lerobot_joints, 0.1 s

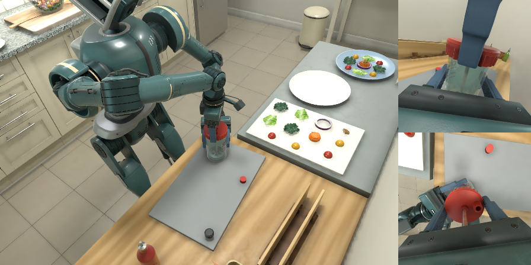R joints 115 10 -115 101 -68 67 59, 397 9 1005, 1 0 -100, 37 -93 0, 81. L joints 15 42 -54 117 -48 1 -97, 403 -1 947, 53 -85 0, -85 -53 -1, 71. Torso joints 422. Base. Camera 791 -590 1715, -43 56 -71, 83 55 -7
{"right_j1.pos": 115.2, "right_j2.pos": 9.9, "right_j3.pos": -114.6, "right_j4.pos": 100.7, "right_j5.pos": -67.8, "right_j6.pos": 67.5, "right_j7.pos": 59.0, "right_grip.pos": 73, "left_j1.pos": 14.7, "left_j2.pos": 41.6, "left_j3.pos": -54.4, "left_j4.pos": 117.2, "left_j5.pos": -48.0, "left_j6.pos": 0.6, "left_j7.pos": -96.8, "left_grip.pos": 64, "t1.pos": 421.6, "forward.pos": 0.0, "left.pos": 0.0, "turn_left.pos": 0.0}

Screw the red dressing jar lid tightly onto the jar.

{"right_j1.pos": 115.7, "right_j2.pos": 9.7, "right_j3.pos": -115.6, "right_j4.pos": 100.7, "right_j5.pos": -67.0, "right_j6.pos": 66.3, "right_j7.pos": 67.9, "right_grip.pos": 70, "left_j1.pos": 14.6, "left_j2.pos": 41.5, "left_j3.pos": -54.3, "left_j4.pos": 117.1, "left_j5.pos": -48.0, "left_j6.pos": 0.7, "left_j7.pos": -96.9, "left_grip.pos": 50, "t1.pos": 421.5, "forward.pos": 0.0, "left.pos": 0.0, "turn_left.pos": 0.0}
